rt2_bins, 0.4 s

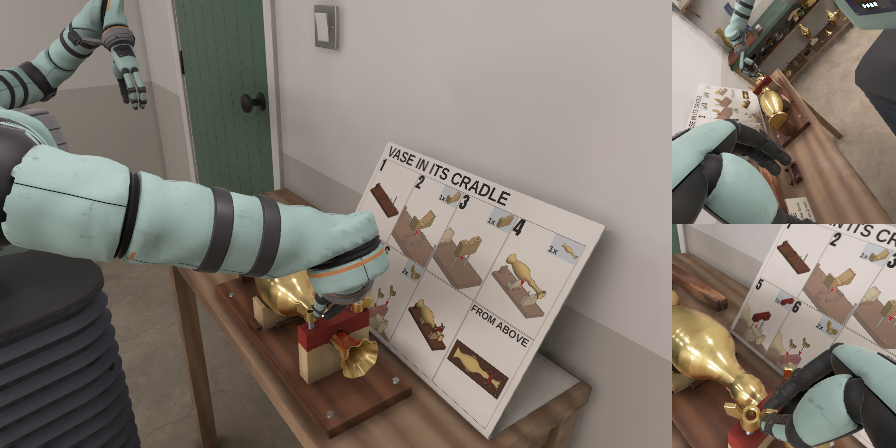R 302 -542 140, -12 49 -87, 99 6 -11, 0, tips 13 32 104, 18 44 105, 4 42 105. L 399 127 302, 0 0 -100, 13 99 0, 55, tips 13 -5 105, 18 -72 105, 3 -73 105. Base. Camera -75 -920 522, 65 62 -44, 68 -73 0

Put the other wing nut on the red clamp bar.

0 128 128 126 128 128 128 255 128 128 128 128 128 128 128 128 128 128 128 128 128 128 128 82 128 128 128 128 128 128 128 128 128 128 128 128
